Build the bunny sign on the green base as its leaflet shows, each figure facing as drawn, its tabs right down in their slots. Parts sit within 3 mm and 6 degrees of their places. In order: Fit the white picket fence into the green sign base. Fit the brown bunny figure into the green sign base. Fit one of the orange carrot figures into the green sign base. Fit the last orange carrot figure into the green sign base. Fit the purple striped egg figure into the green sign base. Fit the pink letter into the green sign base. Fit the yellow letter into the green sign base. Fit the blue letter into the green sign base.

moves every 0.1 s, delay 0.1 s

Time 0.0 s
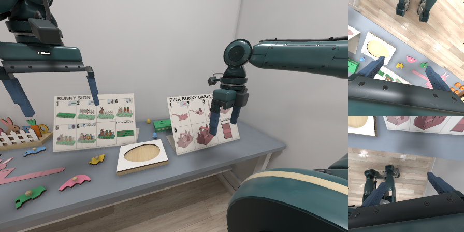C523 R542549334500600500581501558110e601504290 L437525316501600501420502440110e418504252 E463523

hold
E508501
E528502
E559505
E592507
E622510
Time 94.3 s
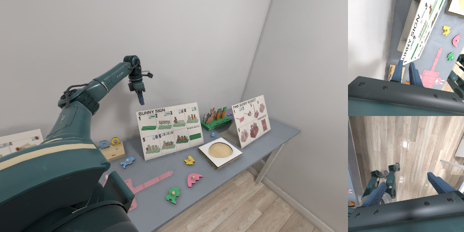C529 R613548208499600500573501432110e585501142 L455569406506600505546502411017e427540339 E541530

B446522499
B450521499
B454519499
B459517500
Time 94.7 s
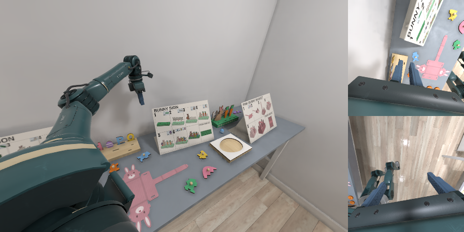C529 R613548208500600500573501432110e584501142 L455569406506600505546502411017e426540339 E541530

B464515500
B469514500
B474511499
B479509499
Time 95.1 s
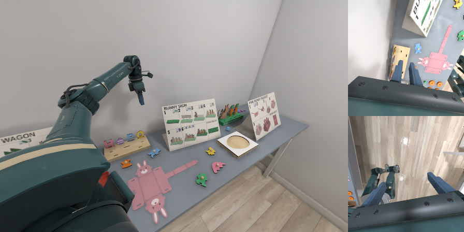C529 R613548208500600500573501432110e583501141 L455569406506600505546502411017e425540338 E541530

B484506500
B490504500
hold
hold
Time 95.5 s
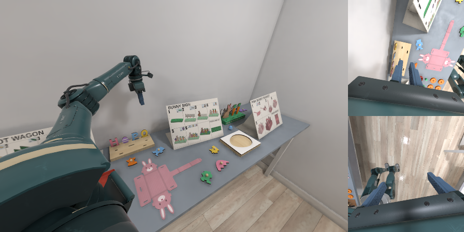C529 R613547208500600500573500432110e582501141 L455569406507600505546502411017e424540338 E541530

hold
hold
hold
L496505499
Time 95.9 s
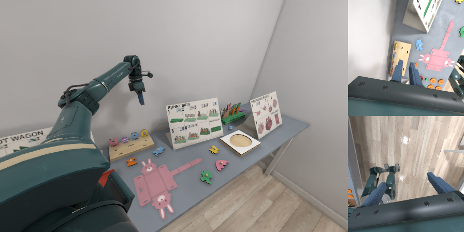C529 R613548208499600500573501432110e582501140 L455570406506600505546502411017e423540338 E541530

L492512499
L488525499
L486536500
L485545498
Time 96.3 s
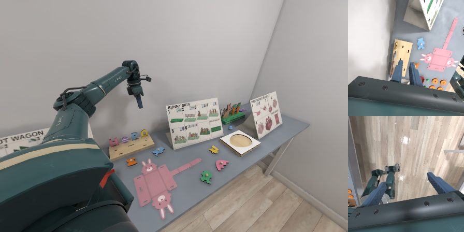C529 R613548208499600500573501432110e582501140 L451577406506600505546502411017e421541336 E541530

L485548497
L485550496
L485551497
L486550498
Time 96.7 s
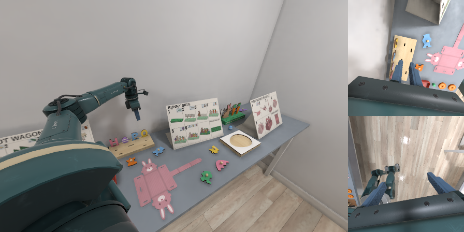C529 R613548208499600500573501432110e582501140 L445597404506600505546502411017e414545332 E541530

L487547498
L490540498
L493533499
L497523500
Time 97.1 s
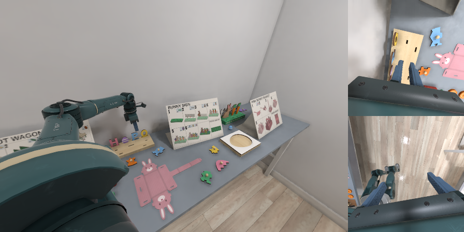C529 R613548208499600500573501432110e582501140 L440616404506600505546502411017e412548330 E541530

L500515500
L500507500
hold
L500500500
